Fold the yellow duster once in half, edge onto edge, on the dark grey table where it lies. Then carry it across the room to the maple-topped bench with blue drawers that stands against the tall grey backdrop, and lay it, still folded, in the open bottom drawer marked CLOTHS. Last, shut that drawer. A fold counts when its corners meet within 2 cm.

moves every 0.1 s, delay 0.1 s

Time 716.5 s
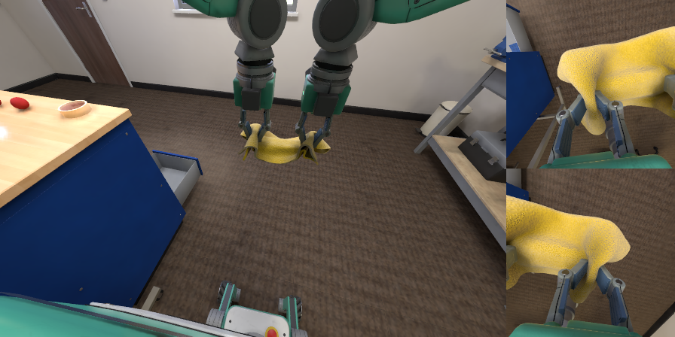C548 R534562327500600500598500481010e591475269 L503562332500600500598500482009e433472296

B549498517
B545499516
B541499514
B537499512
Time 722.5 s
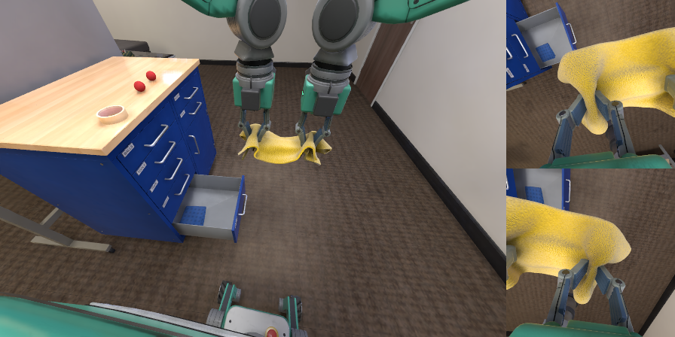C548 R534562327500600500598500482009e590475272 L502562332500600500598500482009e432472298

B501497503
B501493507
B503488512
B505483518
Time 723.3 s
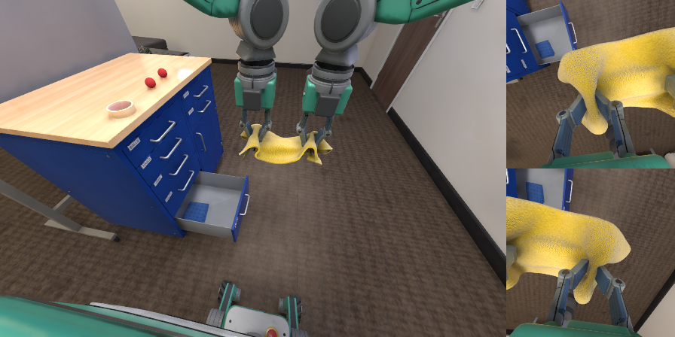C548 R535562327500600500598500482009e592475271 L503562332500600500598500482009e434472299

B512459544
B514455548
B515451552
B517447556
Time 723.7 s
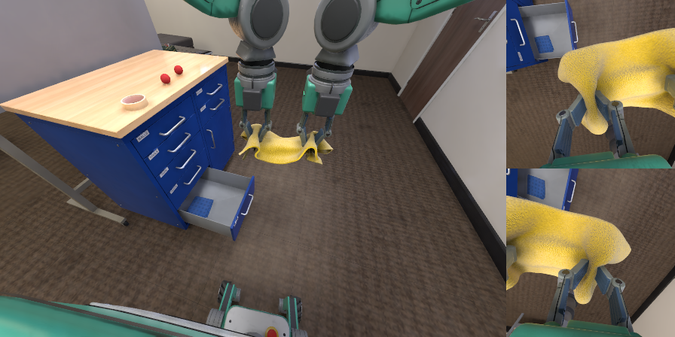C548 R535562327500600500598500482009e591475271 L503562332501600500598500482009e433472300

B518444560
B519441563
B520438566
B521436569
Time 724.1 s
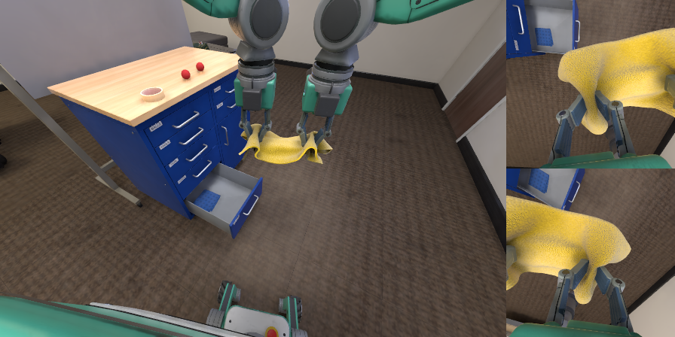C548 R535562327500600500598500482009e590475270 L503562332500600500598500482009e432472300

B521433571
B522432573
B523430575
B524430576
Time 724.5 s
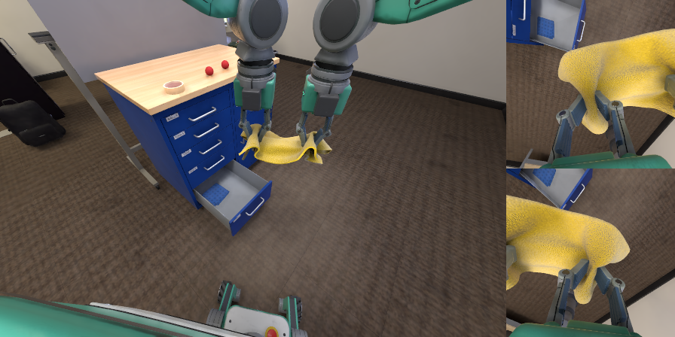C548 R535562327500600500598500482009e589475270 L503562333501600500598500482009e432472301

B524429576
B523429576
B523429576
B524429575
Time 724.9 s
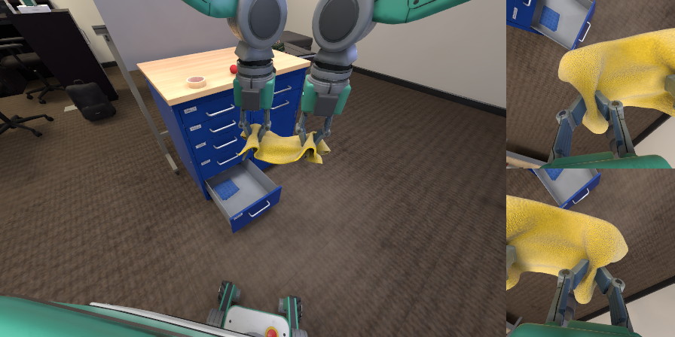C548 R534562327500600500598500482009e589475270 L503562333500600500598500482009e431472301

B523430574
B523431574
B522433572
B521435569
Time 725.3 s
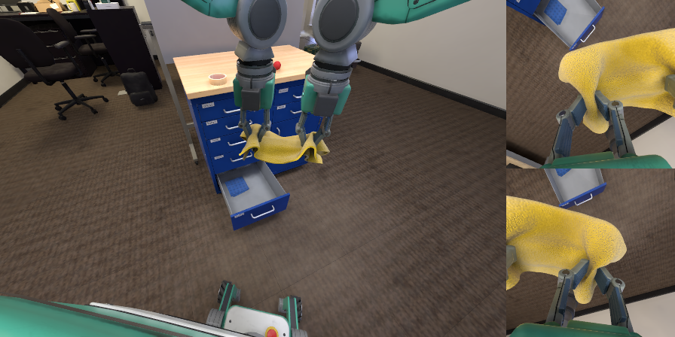C548 R534562327500600500598500482009e589475270 L503562333500600500598500482009e431472301

B520438566
B519441564
B518443561
B517446557
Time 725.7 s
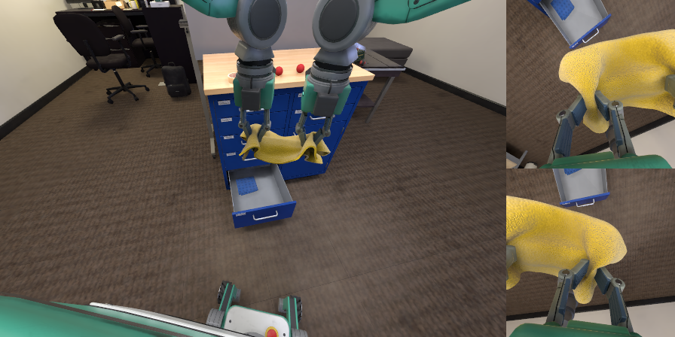C548 R534562327500600500598500482009e589475271 L503562333500600500598500482009e431472300

B516450553
B514454549
B513458545
B511462540
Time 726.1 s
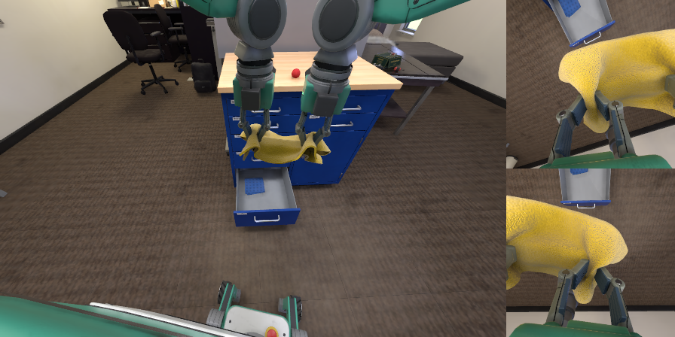C548 R534562327500600500598500482009e589475271 L502562333500600500598500482009e431472300

B509467535
B508472530
B507477525
B505482520
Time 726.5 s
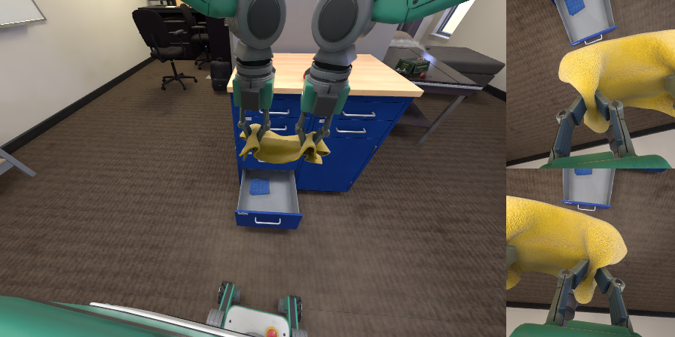C548 R534562327500600500598500482009e589475272 L502562333500600500598500482009e431472299

B504487514
B502492508
hold
hold
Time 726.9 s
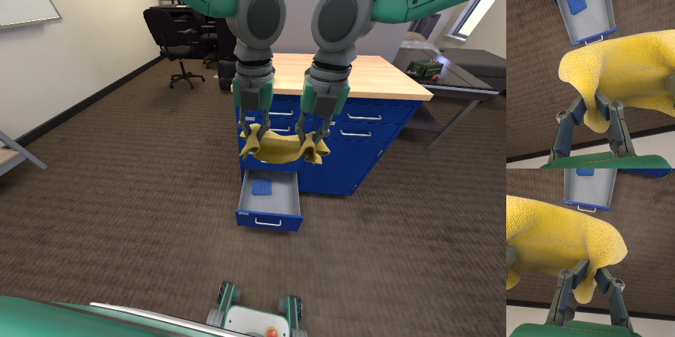C548 R534562327500600500598500482009e590475273 L502562333500600500598500482009e432472299

hold
hold
hold
hold
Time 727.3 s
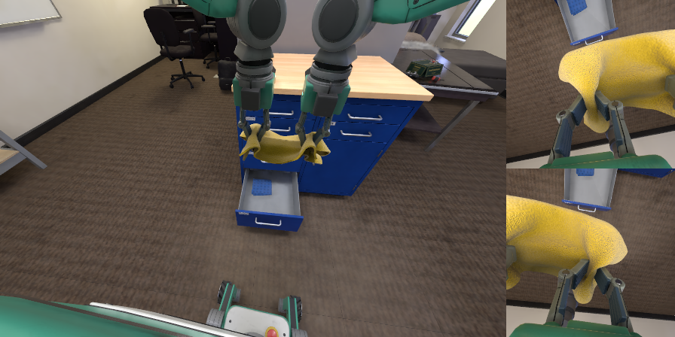C548 R534562327500600500598500482009e591475273 L503562333500600500598500482009e433472299

hold
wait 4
R501501499 L498501499
R501506499e500510502 L498506499e502509502
R501512499e500516502 L499512499e501516501
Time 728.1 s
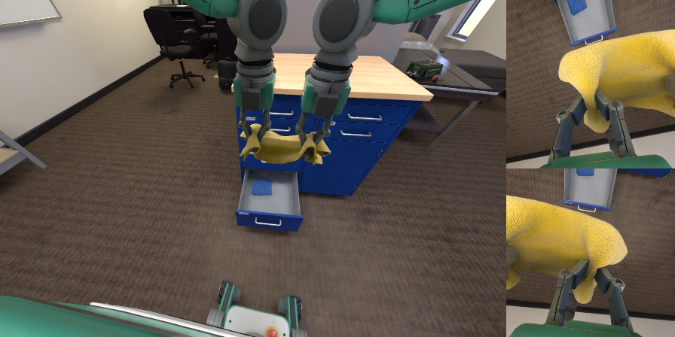C548 R534562327500600500598500482009e591475273 L503562332500600500598500482009e433472299

R502517498e500521501 L499517500e501521501
R502520499e500523502 L499520500e501523502
R501525499e500525503 L498524499e502524503
R501525499e499524504 L498525499e502523503
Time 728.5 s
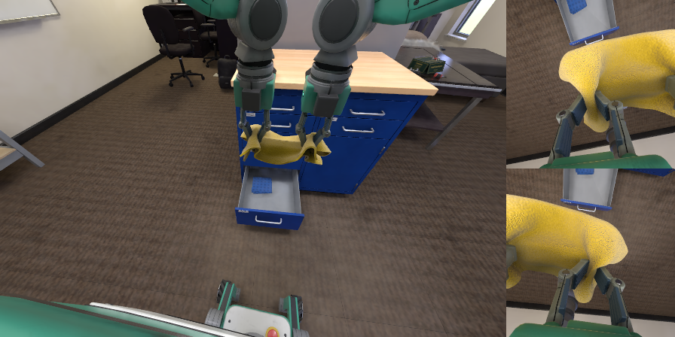C548 R534562327500600500598500482009e591475273 L503562333500600500598500482009e433472299

R501521498e500522502 L498521499e502522502
R501518498e500522501 L498518499e501522501
R501520498e500523502 L498519499e501523502
R502520499e500523502 L499519500e501523502
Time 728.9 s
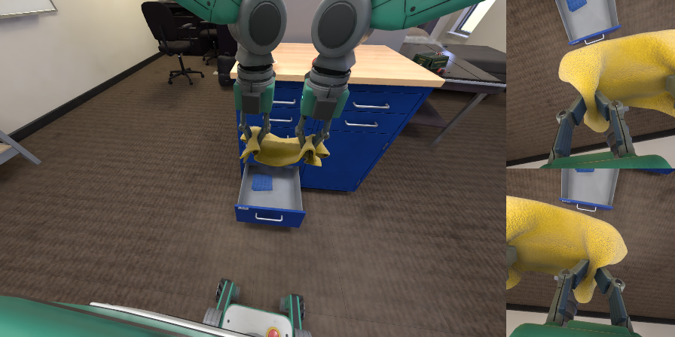C548 R534564327500600500598500482009e591475273 L503564332500600500598500482009e433472299

R502520499e500523502 L499520500e501523502
R501518499e500523502 L498518499e501522501
R501519499e500523502 L498519499e501522501
R501520499e500523502 L498519500e501522502
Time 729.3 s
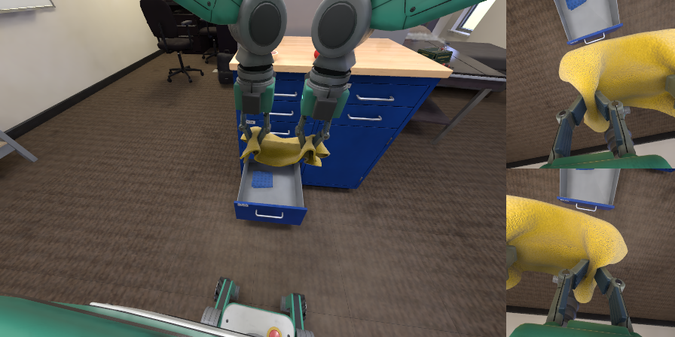C548 R534564327500600500598500482009e591475274 L503564332500600500598500482009e434472299

R501519499e500522502 L499519500e501522502
R502519499e500522502 L499519500e501522502
R502518498e500522501 L498518499e501522501
R501520498e500523502 L498520499e501523501
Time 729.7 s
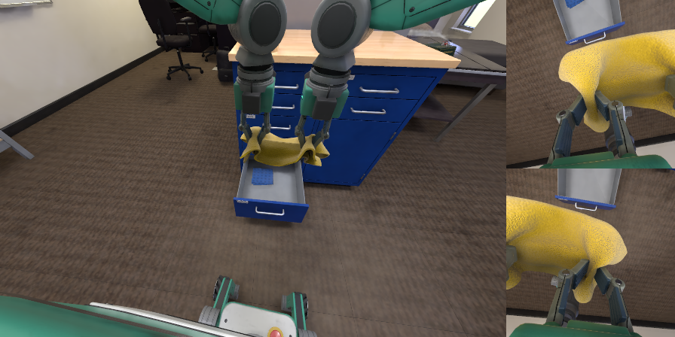C548 R534564327500600500598500482009e591475274 L503564333500600500598500482009e434472299

R501519499e500523502 L498519500e500523501
R501519499e500523502 L499519500e501523502
R501519499e500523502 L499518500e501522502
R502519499e500522502 L498519499e501522501
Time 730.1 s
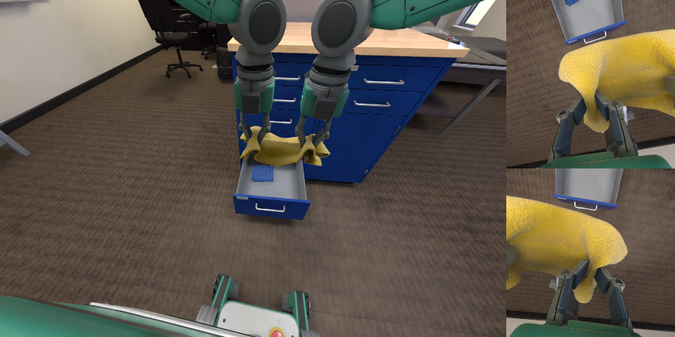C548 R534564327500600500598500482009e591475274 L503564333500600500598500482009e434472299

R502517499e500522501 L498517499e500521501
R501513498e501521500 L498513499e499521500
R501508498e500515500 L499507500e500515500
hold
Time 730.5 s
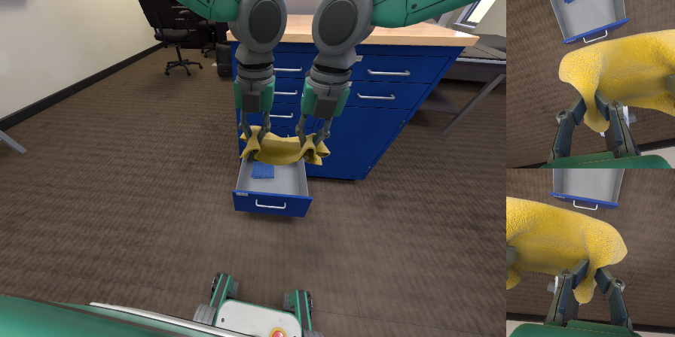C548 R534562327500600500598500482009e591475273 L503563332500600500598500482009e433472299

hold
hold
hold
hold
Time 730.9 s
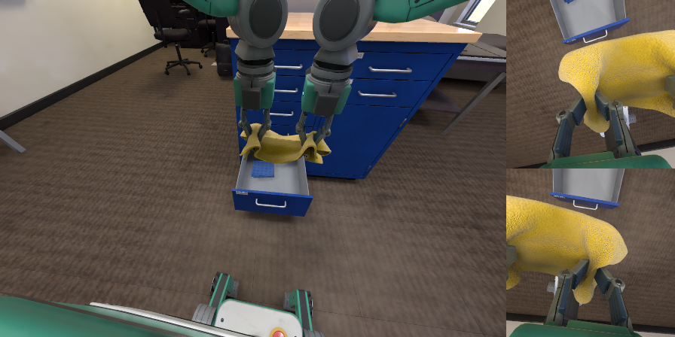C548 R534562327500600500598500482009e591475273 L503562333500600500598500482009e433472299

hold
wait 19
B505500501
B515501501
B527501502
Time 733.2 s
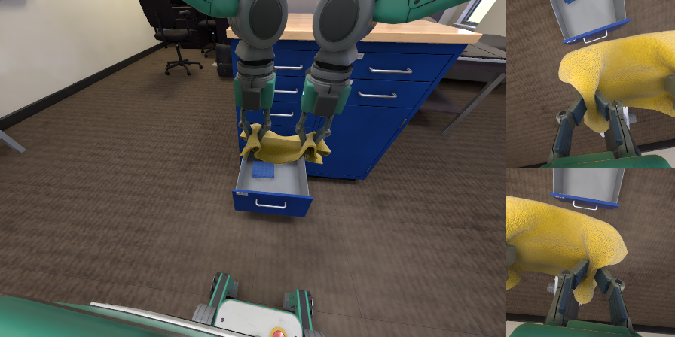C548 R534562327500600500598500482009e591475273 L503562333500600501598500482009e433472299

B538501503
B548502505
L498499500 B556503505
B562503506
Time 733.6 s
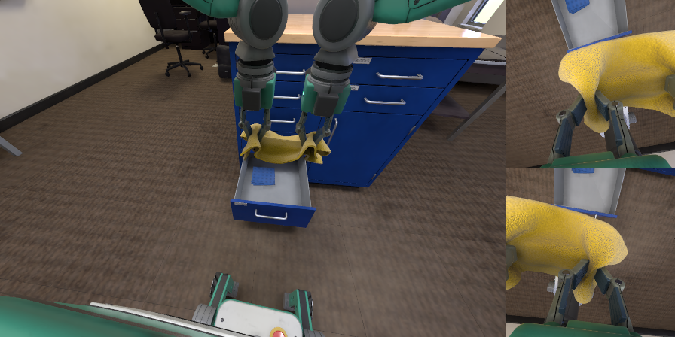C548 R534562327500600500598500482009e591475270 L503562333500600500598500482009e433472296

B565502506
B566502506
B564502506
B560503506
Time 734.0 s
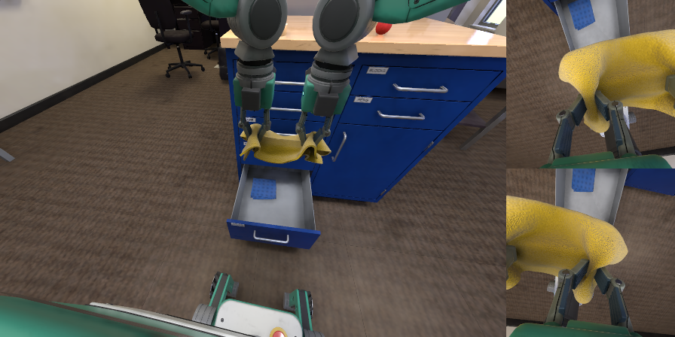C548 R534562327500600500598500482009e591475269 L503562333500600500598500482009e433472296

B554502505
B545502504
B535501503
B523501502
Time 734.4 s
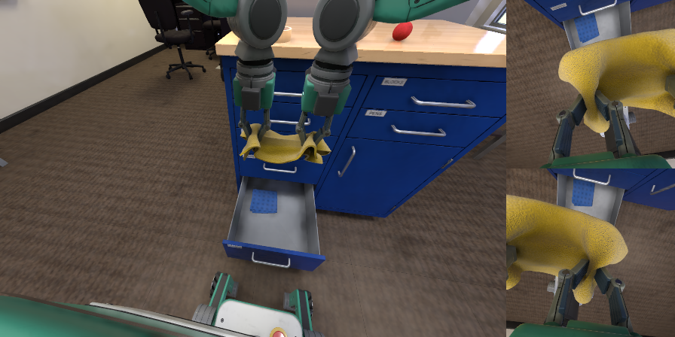C548 R534562327500600500598500482009e591474271 L503562332500600500598500482009e433472296

B511500501
hold
hold
hold
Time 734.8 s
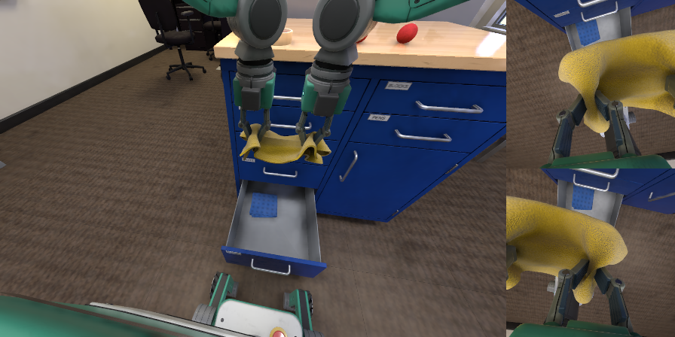C548 R534562327500600500598500482009e591475273 L503562332500600500598500482009e433472299

hold
hold
hold
R500499499500500500500 L500499499500500500500
R500501500 L499501500
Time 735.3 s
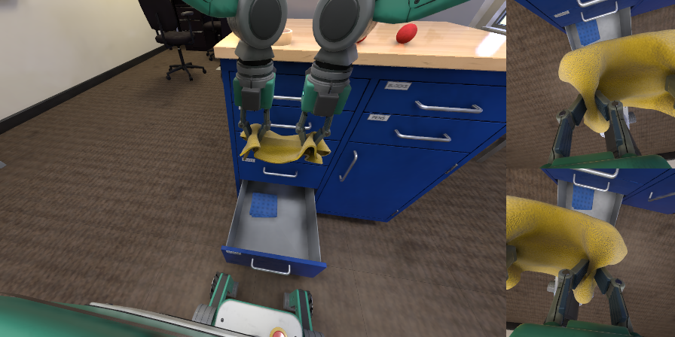C548 R534562327500600500598500482009e591475273 L503562333500600500598500482009e433472299

R499507501 L498506501
R498516502 L497516503
R496529505501499499500 L495529505501499500500
R495540508e489519520 L494540507
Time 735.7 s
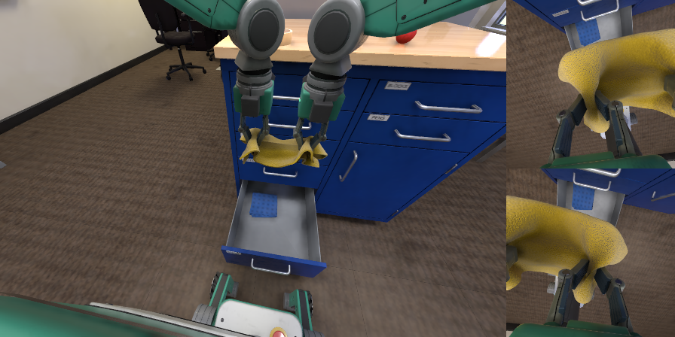C548 R533567328500600500598500481009e590476275 L502567334500600500598500481009e434473300

R494548509502499500500e488524523 L494547509502499500500
R494551509e486526523 L494550509502499500500
R494551508502499500500e484527522 L494550508502499499500
R495551508503499499500e483529521 L494551508502499499500
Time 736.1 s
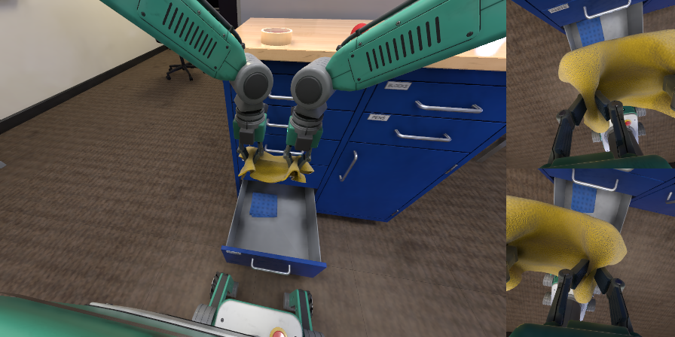C548 R531588332500600501598500482009e584485284 L500588337500600502598500482009e438480306

R495551508 L494552508503498500500
R495552508503499500500 L495552508503498500500e518530516
R496551508 L495551508503499499500
R496552507503499500500 L495552507
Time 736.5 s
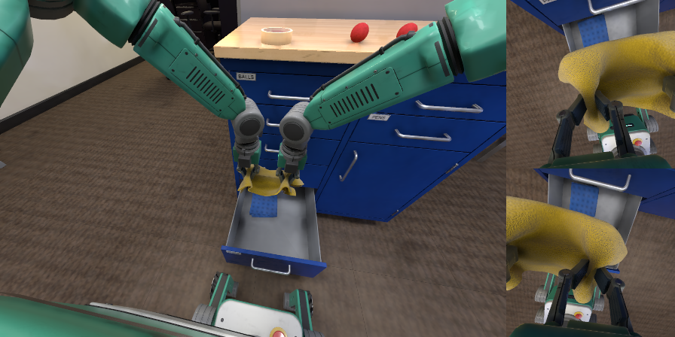C548 R528611336501600505598500483009e577497292 L498611341501600505598500483009e445491313

R496552507e482538515 L496551507502499499500
R497551506503500499500e483541514 L497551507503499500500
R497551506503500499500 L497552506503499500500
R498552506503499500500 L498552505503499500500e520542507
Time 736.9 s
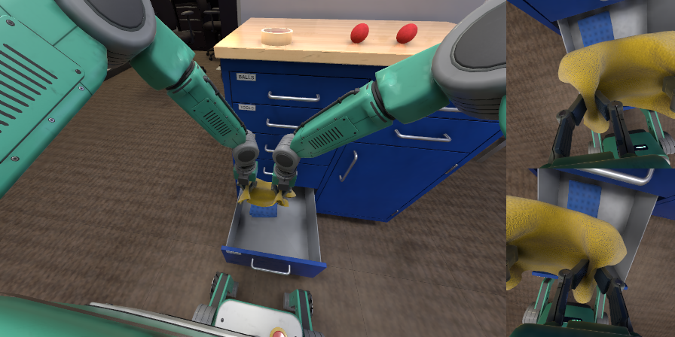C548 R527634339502600507598500482009e569513298 L496634344501600507598500483009e454506318

R498552506504499500500 L498552505503499499500e518545506
R499552505 L498552506504499499500e518545503
R499551505504500499500 L499551506504500499500
R499552506504500499500e493555499 L499551505504500499500
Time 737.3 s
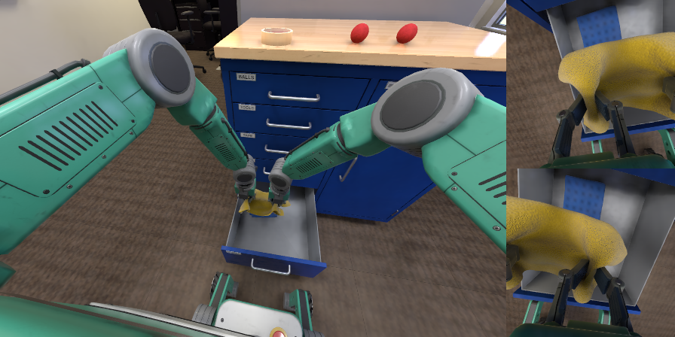C548 R526657341502599510599500483009e562532301 L495657347502599511599500483009e462524321

R499552506505499499500e496558496 L499551505504499500500
R501552505505500500500e494559493 L500552505504499500500
R500551504504500500500 L500552505504499499500
R500550504503499499500 L500552504504499499500
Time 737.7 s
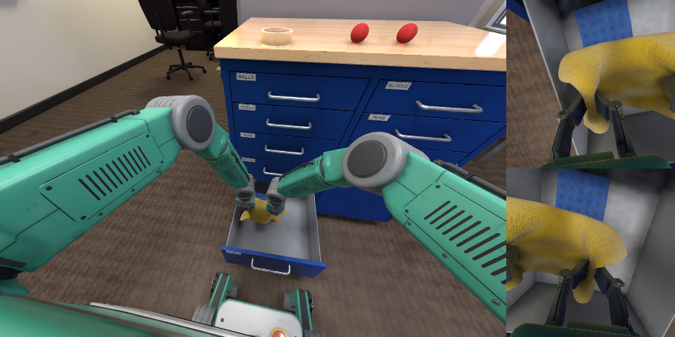C548 R525680344503599516598500483009e559554299 L495680349502599515598500483009e467545319

R499548503503499499500 L500552503
R499544499 L499550498
R499537492502500500500 L495544488502499499500
R498529486 L495537480
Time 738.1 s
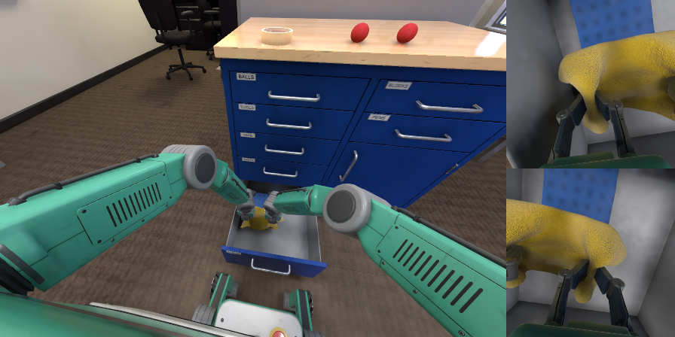C548 R525700344503598517599500483009e555580290 L495702349503598517599500483009e465570314

R499522485 L499530478
R503517486 L502524481
R505513489 L506519486
R506508492 L507514491
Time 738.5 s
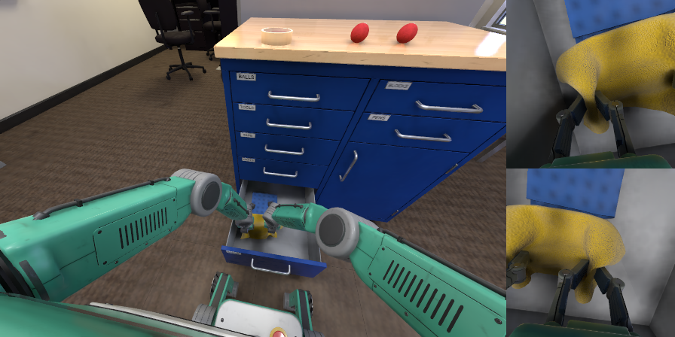C548 R525710338503598518599500483009e552591283 L495715340504598519599500483009e467584306

R505504494 L504509494
R503501496 L502504497
R501499497500499500500
hold
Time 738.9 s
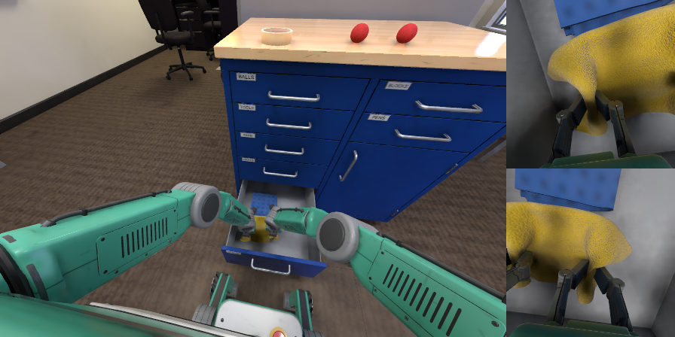C548 R526713336503598519599500483009e553593281 L496720339504598519599500483009e466590302

hold
R500498499
hold
hold
hold
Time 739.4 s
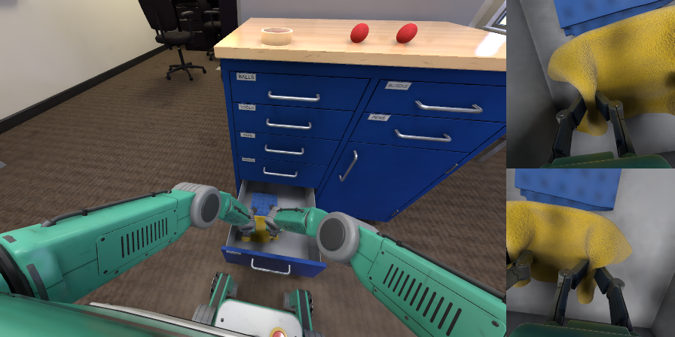C548 R526713337503598518599500483008e553593281 L496719339504598519599500483009e466591302

hold
R501497500
hold
hold
R501498499
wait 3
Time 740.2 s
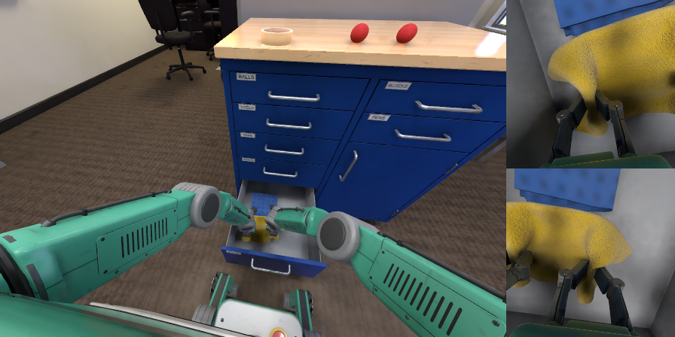C548 R527712337503598519599500483008e553593281 L496719339504598519599500483009e466591302

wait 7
R505498498 L502498499500499500510
R511498497 L504498498500500500524
R518497496 L506497498
R523497495e518490511 L507497498500499500540
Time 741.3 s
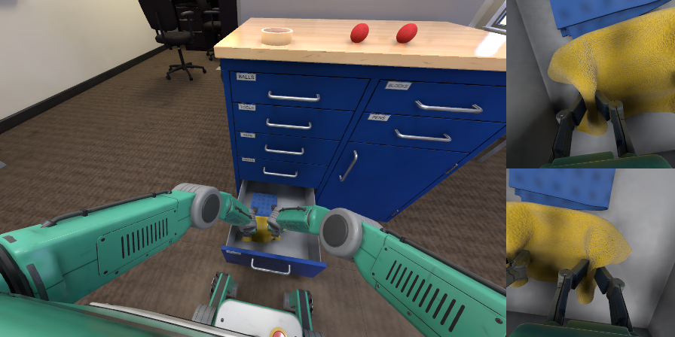C548 R529713336503598519599500483009e555591283 L498719338504598519598499483011e467591302

R526498495 L508497498500499501533
R524498495 L509497497
R523498495 L508497498
R520498495 L507497499
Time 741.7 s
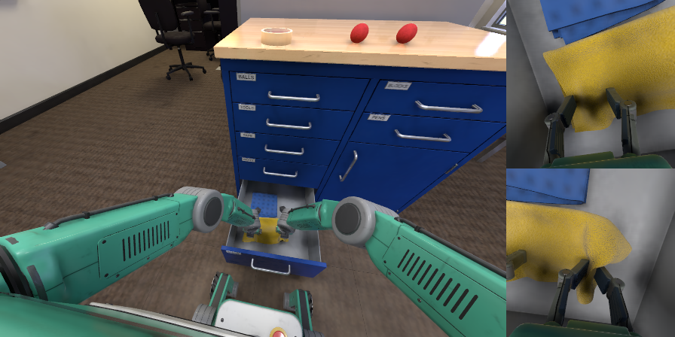C548 R540712334503598519599500483008e561587287 L501719338503598518599500483051e468592300

R511503495 L504497498
R502509494
R496512493 L500498500
R493510495501500500510
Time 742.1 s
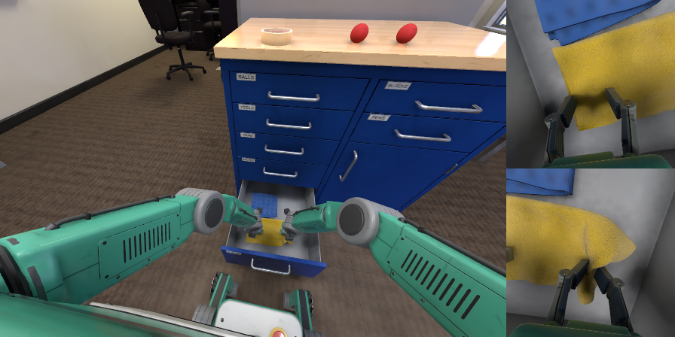C548 R544716332503598518599500483008e564587287 L503719337503598518599500483051e469592299

R493507497
R494505497500500500514 L499497499
R501502497 L499496499
R508500497500499500524 L500495500
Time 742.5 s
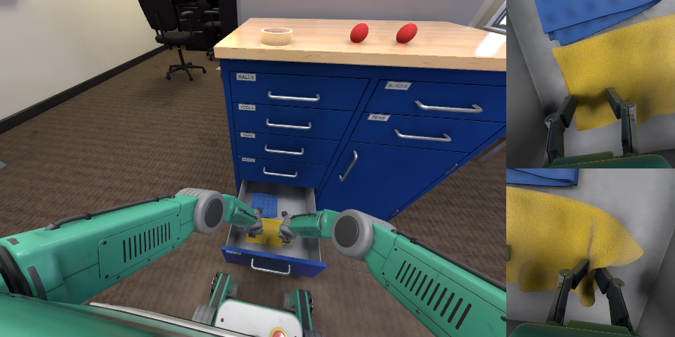C548 R541719331503598518598500483013e562593283 L503719338503598519599500483051e469592299

R513499497 L500495499
R513498497501500500511 L500495499
R513498497 L500493499
R511498497 L500491499e500491507
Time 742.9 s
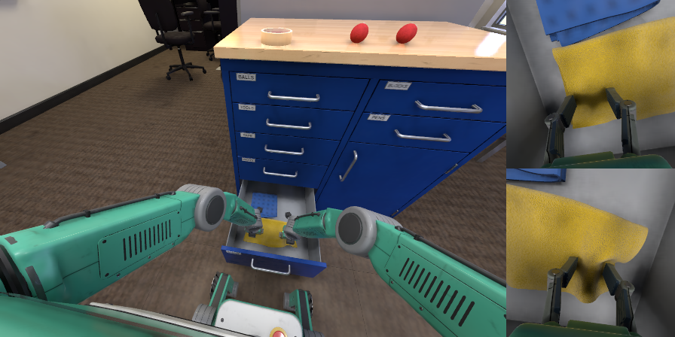C548 R546719330503598519599500483044e564592284 L503717338503598519599500484051e469590300

R508496498 L500488500e501487508
R505493499 L499485499e504483509
R502487498 L500481500e508477509
R500479499e500475515 L500476499e508473512
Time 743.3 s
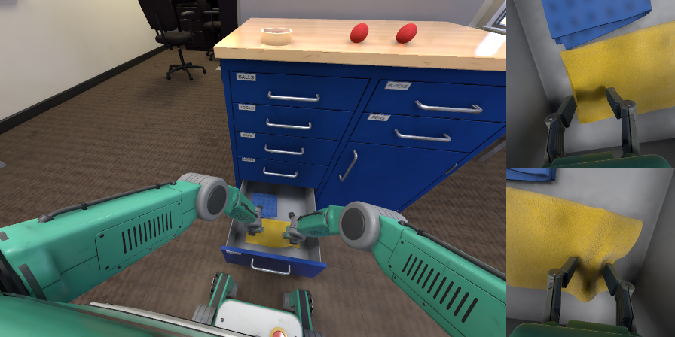C548 R549718330503598519599500483044e566589286 L503712338503598519599500483051e471584304

R500464499e495458522 L499466499e507462516
R501452498e496445525 L498456498e506452519
R505446494e509442523 L496453496501500500500e502449518
R507447489e530449518 L492456493e492455519
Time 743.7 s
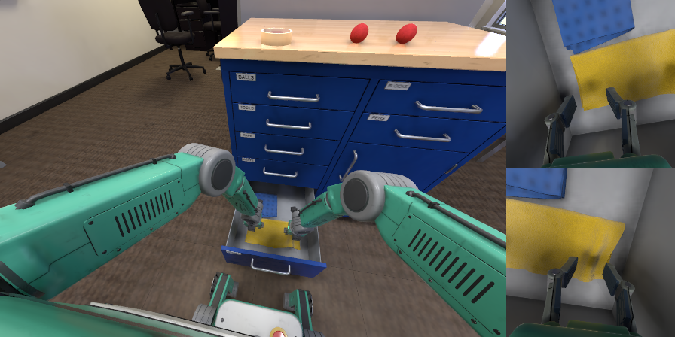C548 R550702330503598520599500483044e563572295 L502697338503598519599500483051e476567310

R509451488501500500500e535456512 L489462492e481464520
R508459489e527464507 L489470492500500500500e473475519
R506472491 L491480494e476486514
R504482494 L494487496501500499500e485492508
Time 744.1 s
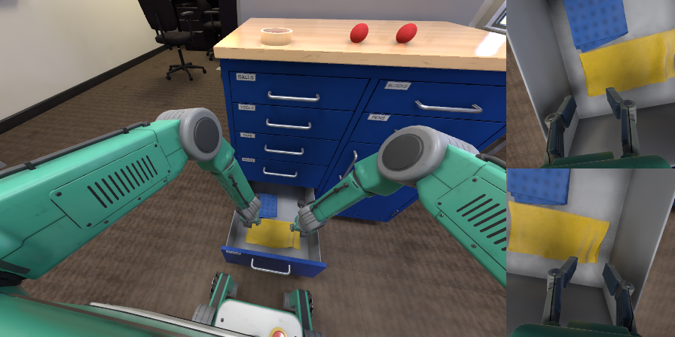C548 R553684326503598521599501483044e576552301 L498683335503598520599501483050e470551318

R502491497500500500500 Le491498504
L499498499500500500500
hold
hold
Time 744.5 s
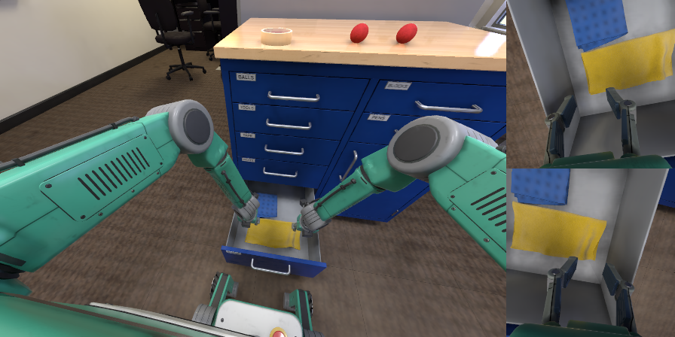C548 R554681324503598521599500483044e579548301 L497681334503598521599500483051e465549320

hold
hold
R500499499 L499498500
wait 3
R501494495499500500492 L500493500
R503487489498500500467 L500487499
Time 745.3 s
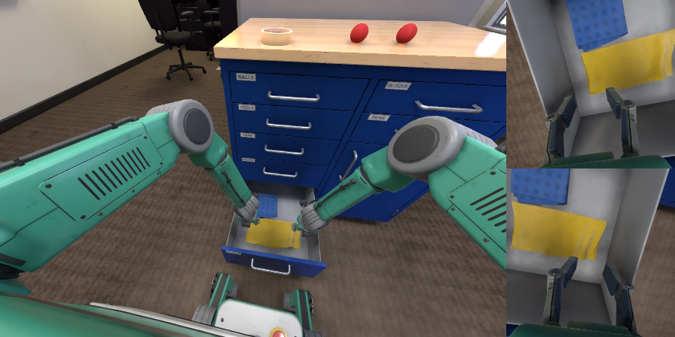C548 R554681324503598521599500483044e579548301 L497681334503598521599500483050e465549320

R505478479497500500500 L498477499
R506474469495500500460 L497470498
R504480460495500500465 L494465498
R499489453497500501500 L491465497
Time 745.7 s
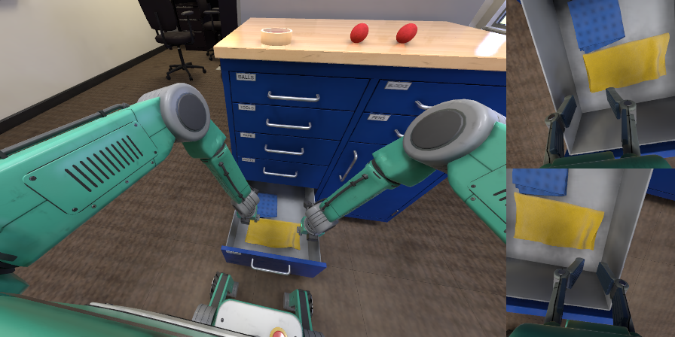C548 R556673316503599516599500483011e583540301 L497673334503598521599500483051e464540321

R495496450498500501500e518507497 L486467496
R491499451 L482471494
R490506453 L475472493
R491515458 L472472492
